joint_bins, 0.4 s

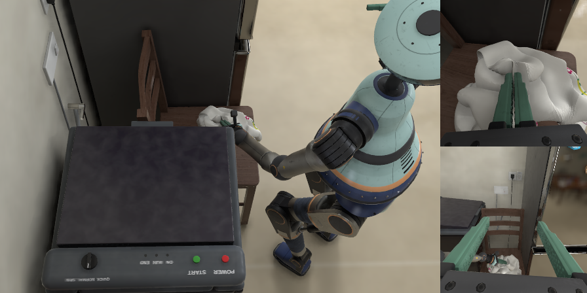R joints 40 55 45 143 -70 90 29, 281 -230 1262, 74 66 -14, 66 -75 -5, 80. L joints 21 1 -25 43 -133 15 -43, 561 76 580, 68 -37 -63, -49 -87 -1, 2. Torso joints 315. Camera -126 1014 2263, 31 -42 -85, -73 -68 7

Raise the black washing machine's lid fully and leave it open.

128 128 128 128 128 128 128 255 128 128 128 128 128 128 128 103 128
